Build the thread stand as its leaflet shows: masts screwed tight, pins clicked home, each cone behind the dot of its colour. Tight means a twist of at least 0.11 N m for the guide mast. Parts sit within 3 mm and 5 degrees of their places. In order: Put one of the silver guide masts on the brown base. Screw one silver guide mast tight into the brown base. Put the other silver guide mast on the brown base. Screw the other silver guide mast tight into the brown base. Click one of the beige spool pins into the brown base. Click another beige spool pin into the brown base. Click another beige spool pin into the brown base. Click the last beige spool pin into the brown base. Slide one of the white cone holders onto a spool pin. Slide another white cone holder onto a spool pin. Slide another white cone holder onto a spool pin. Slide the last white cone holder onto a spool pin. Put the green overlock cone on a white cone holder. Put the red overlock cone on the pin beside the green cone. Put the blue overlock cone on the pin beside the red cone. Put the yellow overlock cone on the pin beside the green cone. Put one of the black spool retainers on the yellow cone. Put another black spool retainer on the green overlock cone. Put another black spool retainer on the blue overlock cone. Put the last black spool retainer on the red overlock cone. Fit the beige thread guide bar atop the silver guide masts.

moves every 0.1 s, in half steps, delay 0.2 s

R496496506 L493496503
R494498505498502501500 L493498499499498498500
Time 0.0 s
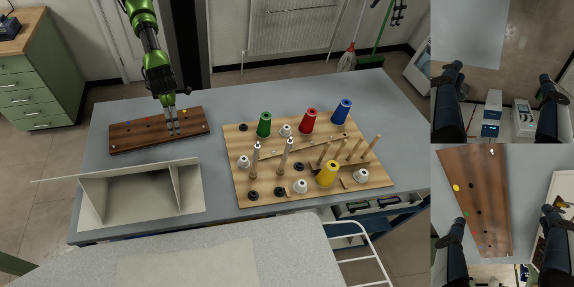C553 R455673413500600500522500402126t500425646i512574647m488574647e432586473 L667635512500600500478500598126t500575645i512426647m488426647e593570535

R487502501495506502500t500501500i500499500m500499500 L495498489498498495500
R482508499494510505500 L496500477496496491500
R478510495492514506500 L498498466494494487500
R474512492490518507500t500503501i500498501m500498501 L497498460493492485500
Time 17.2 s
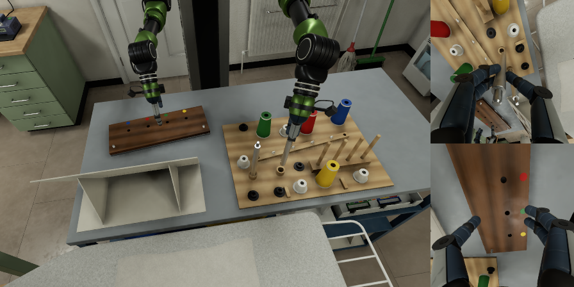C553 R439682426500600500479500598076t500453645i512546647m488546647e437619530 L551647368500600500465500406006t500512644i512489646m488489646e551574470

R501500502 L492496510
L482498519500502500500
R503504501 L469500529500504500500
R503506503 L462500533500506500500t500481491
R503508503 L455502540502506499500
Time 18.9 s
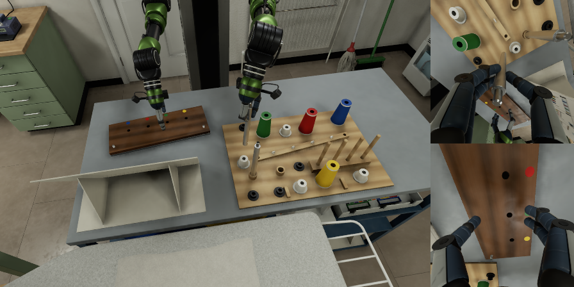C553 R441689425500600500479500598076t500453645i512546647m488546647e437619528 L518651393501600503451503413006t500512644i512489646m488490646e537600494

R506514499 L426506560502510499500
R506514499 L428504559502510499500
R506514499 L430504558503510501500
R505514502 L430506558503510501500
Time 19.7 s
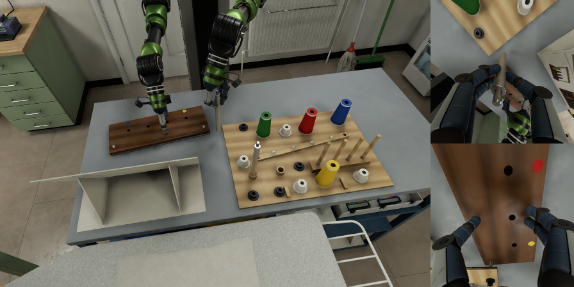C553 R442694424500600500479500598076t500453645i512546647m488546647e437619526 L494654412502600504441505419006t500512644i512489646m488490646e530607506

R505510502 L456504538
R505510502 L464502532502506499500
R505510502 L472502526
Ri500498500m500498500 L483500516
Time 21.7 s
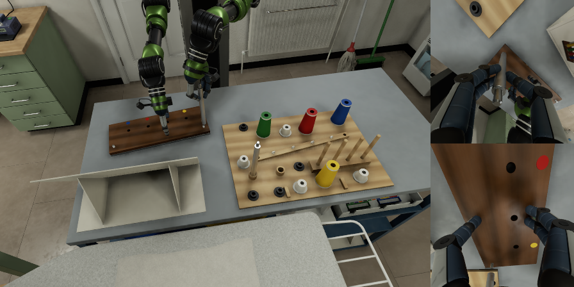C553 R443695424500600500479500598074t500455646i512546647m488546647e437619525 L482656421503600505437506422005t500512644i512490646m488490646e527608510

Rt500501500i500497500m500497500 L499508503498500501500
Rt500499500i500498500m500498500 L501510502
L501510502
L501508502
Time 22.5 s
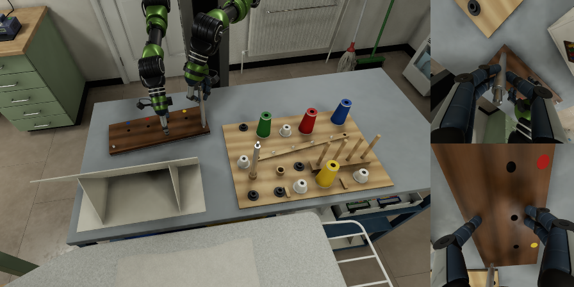C553 R443695424500600500479500598073t500455645i512546646m488546646e437619525 L482659421503600504437505422005t500512644i512490646m488490646e527609511

Rm500499501 L501508502
L499508503
R502510505500500500500
hold
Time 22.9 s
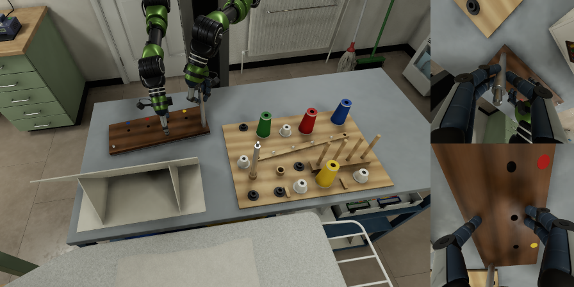C553 R443695424500600500478500598073t500455645i512546646m488546646e437619525 L482660421503600504437505422005t500512644i512490646m488490646e527609511

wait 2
L501502502500506500500
L501502502500512500500
L502502504500518500500
L502502504500522500500
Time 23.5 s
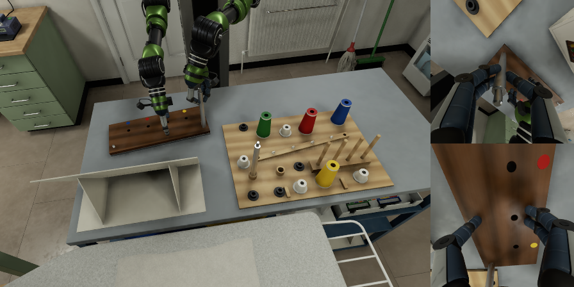C553 R443695424500600500478500598073t500455645i512546646m488545646e437619525 L481661421503600504435505424005t500512644i512490646m488490646e527609511

L502502504500526500500
L502500504500530500500
L502500504500536500500
L502502504500540500500
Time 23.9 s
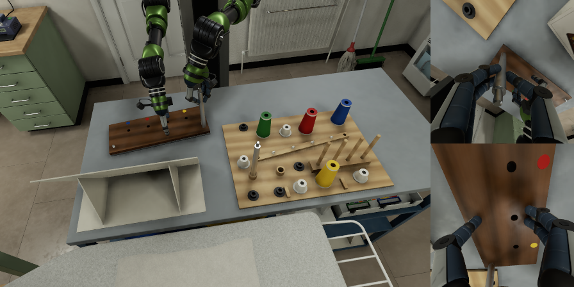C553 R443695424500600500478500598073t500455645i512546646m488546646e437619525 L481661421504600503425505434005t500512644i512490646m488490646e527608510

L502502504501542502500
L502500504501544502500
L500500504501544502500t500482492
L500500504500546500500
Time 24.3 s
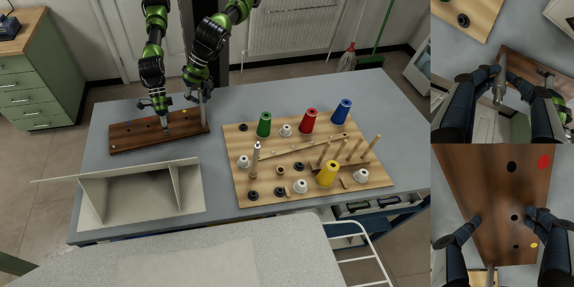C553 R443695424500600500478500598073t500455645i512546646m488546646e437619525 L481661422504600502414505450005t500512644i512490646m488490646e528608508

L500500504500544500500
L502500504500544500500
L502500505500544500500
L502500505500544500500
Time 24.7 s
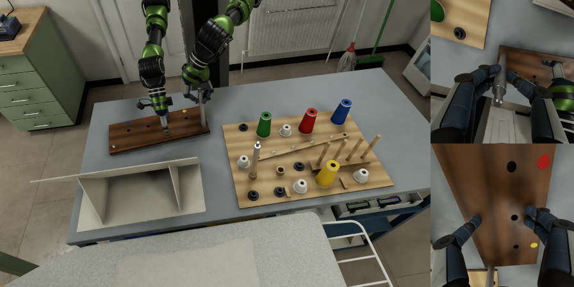C553 R443695424500600500478500598073t500455645i512546646m488546646e437619525 L481661422505600501403505477005t500513644i512490646m488490646e527606506

L502500505502544499500
L500502504502544499500
L500502504502544499500
L500502504501544502500
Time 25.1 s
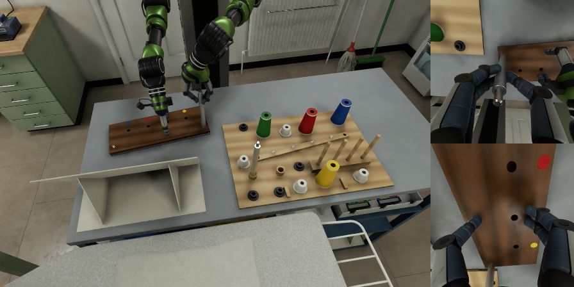C553 R443695424500600500478500598073t500455645i512546646m488546646e437619525 L481661422505600500400505502005t500513644i512490646m488490646e527604503

L502502505501544502500
L502502505500544500500
L502502505502544499500
L502502505502544499500
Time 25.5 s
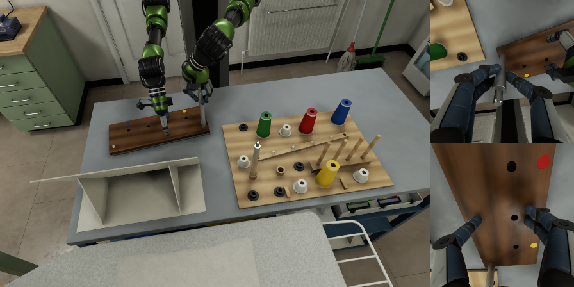C553 R443695424500600500478500598073t500455645i512546646m488546646e437619525 L481661422504600499403504524005t500512644i512490646m488490646e526602499

L502502505502544499500
L502502505500544500500
L502502505500544500500
L502502505500544500500
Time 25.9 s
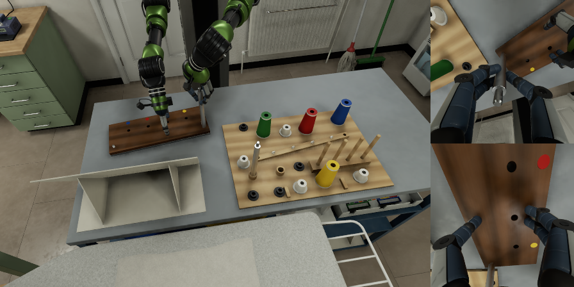C553 R443695424500600500478500598073t500455645i512546646m488546646e437619525 L481661422504600498412505548005t500512644i512490646m488490646e525599496

L504502505502544499500
L504502505502544499500
L504504505502542499500
L504504505500538500500
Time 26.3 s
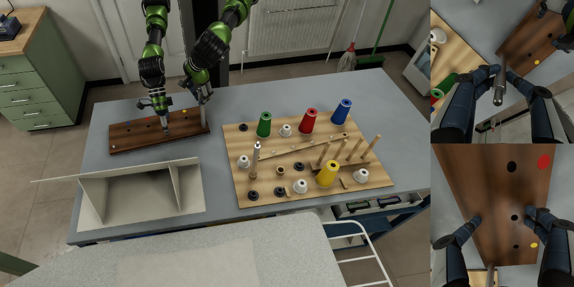C553 R443695424500600500478500598073t500455645i512546646m488546646e437619525 L481661422503600497429504570005t500512644i512490646m488490646e523596492

L504504505499532498500
L504504505499528498500
L504504505501522497500
L503504503502518499500
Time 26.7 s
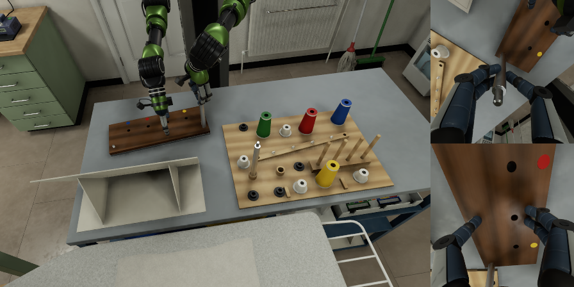C553 R443695424500600500478500598073t500455645i512546646m488546646e437619525 L481661422502600496443505582005t500512644i512490646m488490646e521594490

L503504503502512499500
hold
hold
hold
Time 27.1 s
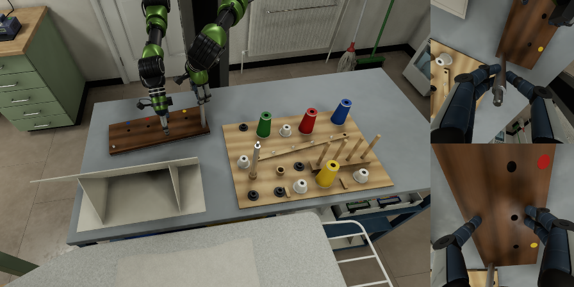C553 R443695424500600500478500598073t500455645i512545646m488546646e437619525 L482661422502600496452504587005t500512644i512490646m488490646e521592489

Lt500486494i500514493m500513494
Lt500495498i500505498m500504498
Lt500501500i500499500m500499500
Lt500502500i500498500m500498500
Lt500503500i500497500m500497500
L503504503t500504500i500496500m500496500
Lt500512500i500488500m500487500
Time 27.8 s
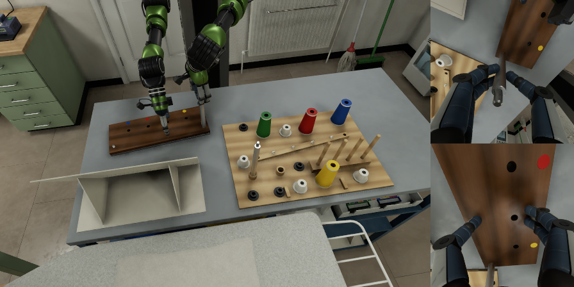C553 R443695424500600500478500598073t500455645i512545646m488546646e437619525 L482661422502600496452504588011t500515644i512486646m488488646e521592489

Lt500509501i500487500m500487501
Lt500507501i500489500m500491501
Li500496501
L501498502498496501500i500501500
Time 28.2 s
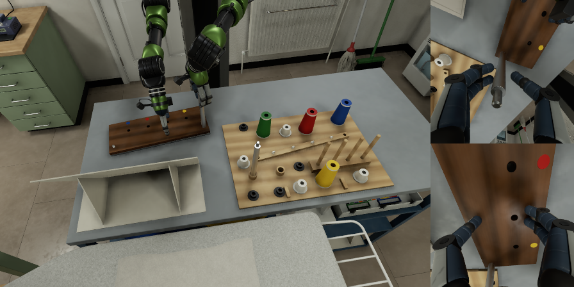C553 R443695424500600500478500598073t500455645i512545646m488546646e437619525 L482661423502600497452504588034t500525645i512473646m488475647e521592489

L500498500498484501500i500502500
L500498500500468500500
L501500502500456500500
L501500502500450500500
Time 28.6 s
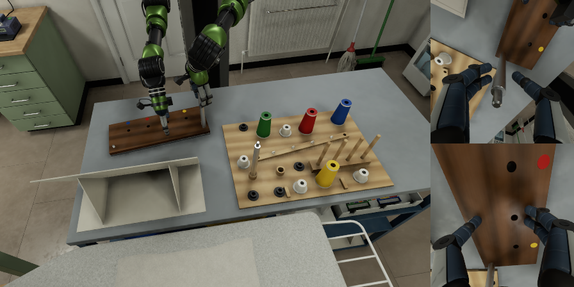C553 R443695424500600500478500598073t500455645i512545646m488546646e437619525 L482661422502600496446505584034t500526645i512475647m488475647e521593490

L501500502500448500500
L501498502500448500500
L500498500500448500500
L501498502500450500500
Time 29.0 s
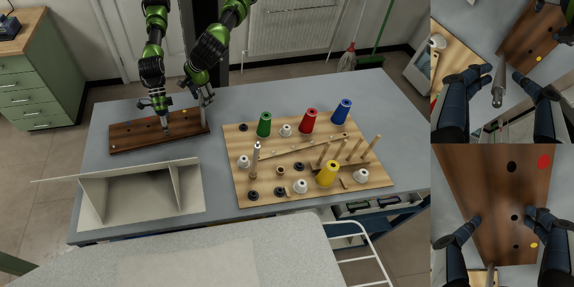C553 R443695424500600500478500598073t500455645i512545646m488546646e437619525 L482661422504600497424505565034t500526645i512475647m488475647e523597493

L500498500500450500500
L502500499498450501500
L502500499498448501500
L500500500498448501500
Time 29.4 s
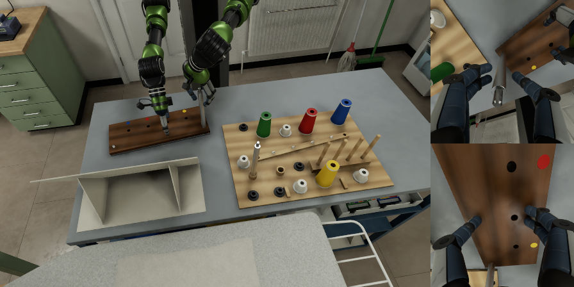C553 R443695424500600500478500598073t500455645i512545646m488546646e437619525 L481661422505600499407505537034t500526645i512475647m488475647e525600497

L500500500500448500500
L500498500500450500500
L502500499500450500500
L502498499498450501500
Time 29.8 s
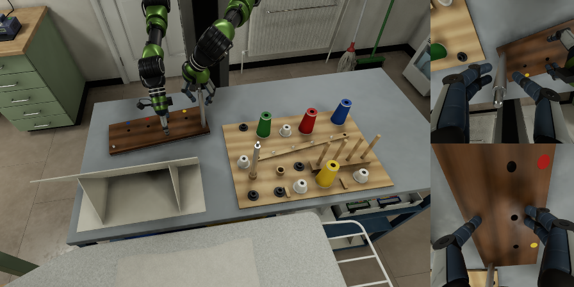C553 R443695424500600500478500598073t500455645i512545646m488546646e437619525 L481661422505600500401505511034t500526645i512475647m488475647e527603501

L500500500498448501500
L500500500500448500500
L500500500500450500500
L503500501500450500500
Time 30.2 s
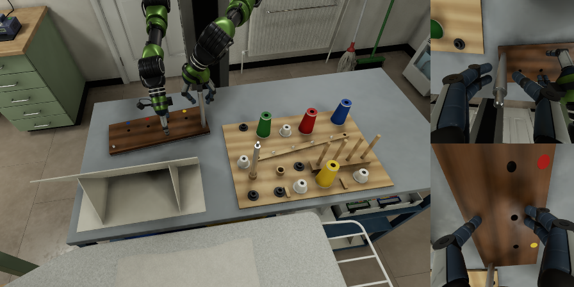C553 R443695424500600500478500598073t500455645i512545646m488546646e437619525 L481661422505600501402505482034t500526645i512475647m488475647e527606505

L502498499498450501500
L502498499500448500500
L500500500499450498500
L500500500499450498500
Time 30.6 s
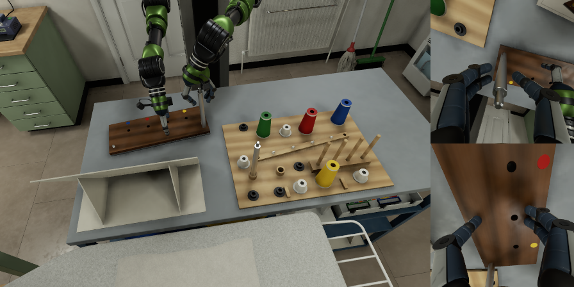C553 R443695424500600500478500598073t500455645i512545646m488546646e437619525 L482661422504600503411505454034t500526645i512475647m488475647e528607508

L500500500497450499500
L503498501498452501500
L503500501500464500500
hold
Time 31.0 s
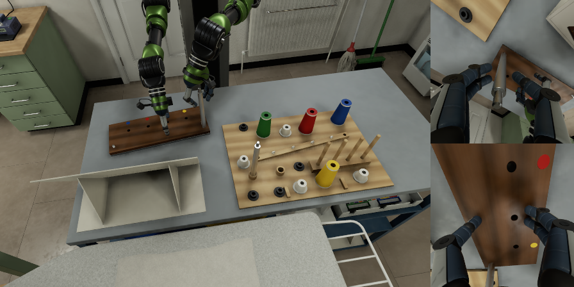C553 R443695424500600500478500598073t500455645i512545646m488546646e437619525 L481661421504600504428505431034t500526645i512475647m488475647e527609510

hold
hold
hold
Lt500496500i500504500m500505500
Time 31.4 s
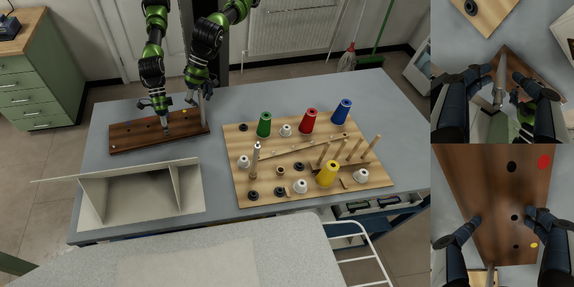C553 R443695424500600500478500598073t500455645i512545646m488546646e437619525 L482661421503600504434505425034t500526645i512475647m488475647e527609511

Lt500495500i500505500
Li500505500m500505500
Lt500495500i500505500m500505500
Lt500495500i500505500m500505500
Lt500495500i500505500m500505500
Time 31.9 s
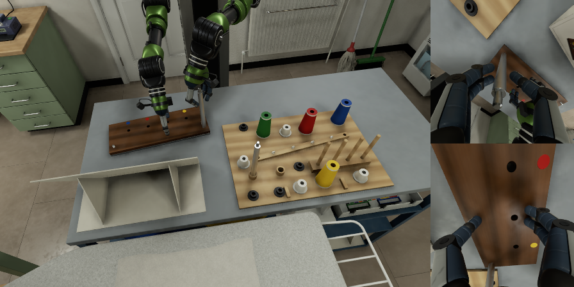C553 R443695424500600500478500598073t500455645i512545646m488546646e437619525 L482661421503600504434505425023t500520645i512480646m488480647e527609511

Lt500495500i500505500m500506500
Lt500495500i500505500m500506500
Lt500495500i500505500m500506500
Lt500501500i500505500m500501500
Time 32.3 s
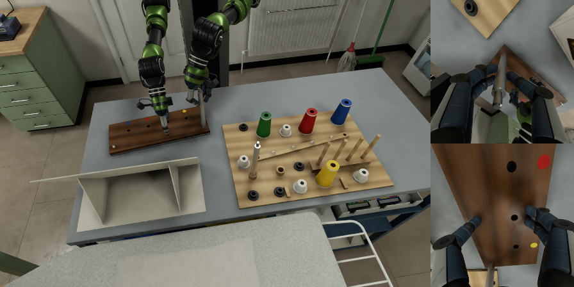C553 R443695424500600500478500598073t500455645i512545646m488546646e437619525 L482661421503600504434505425012t500515646i512486647m488486647e527609511

L501500502500504500500i500505500
L501500502500516500500t500490496i500506497m500508496
L501498502500532500500t500481492i500510495m500514494
L501498502498544501500i500511495m500514495
L501498502498550501500i500511495m500513495
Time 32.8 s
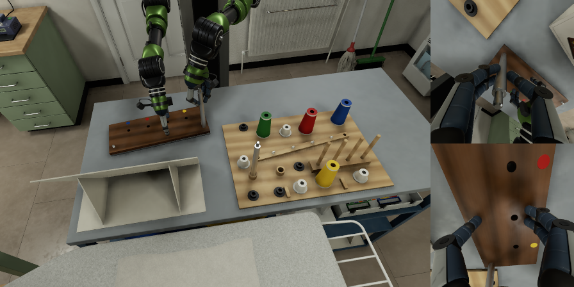C553 R443695424500600500478500598073t500455645i512545646m488546646e437619525 L482661421504600504431505428008t500514645i512489647m488488647e527608510

L500498504500552500500
L500498504500552500500t500483492i500512495m500514494
L500496504501552502500t500484492i500511495m500513494
L502498504501552502500t500482491i500513494m500515494
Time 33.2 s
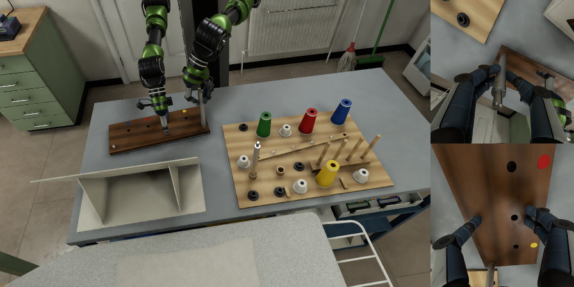C553 R443695424500600500478500598073t500455645i512545646m488546646e437619525 L481661421505600502412505453006t500513645i512489646m488489647e527608508

L502498504501550502500t500480490i500514493m500516493
L502498505500550500500t500481491i500513494
L502498505500550500500t500480490i500514494
L502498505500552500500t500478489i500516493m500518492
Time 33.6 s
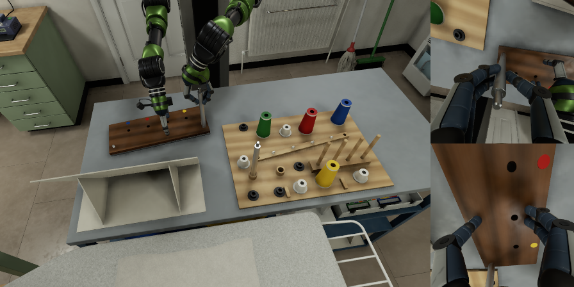C553 R443695424500600500478500598073t500455645i512545646m488546646e437619525 L481661422505600501403505477006t500512645i512489646m488489646e527606505

L502498505500552500500
L502498505500552500500
L502498505502550499500
L502498505503550501500
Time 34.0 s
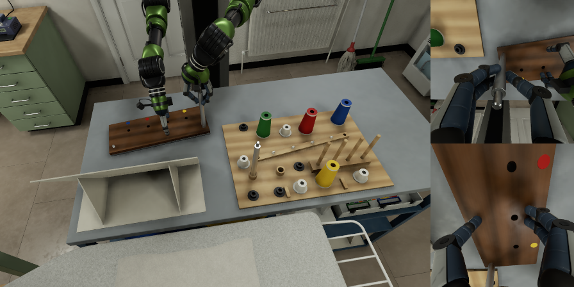C553 R443695424500600500478500598073t500455645i512545646m488546646e437619525 L481661422505600499400505507006t500512645i512489646m488489646e527604502

L502498505503550501500
L502498505500552500500
L502498505500552500500
L505498506500552500500
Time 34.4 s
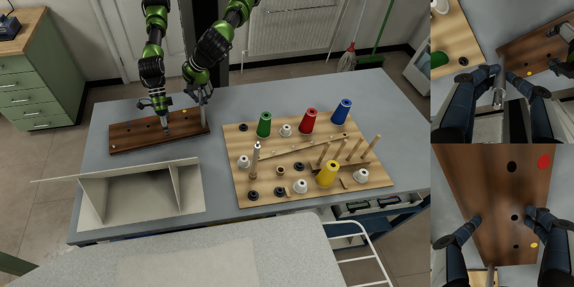C553 R443695424500600500478500598073t500455645i512545646m488546646e437619525 L481662422504600498406504535006t500512645i512489646m488489646e525601497

L504498505502550499500t500481490i500514493m500516493
L504498505502550499500t500479489i500516492m500518492
L504498505502550499500
L504498505500552500500
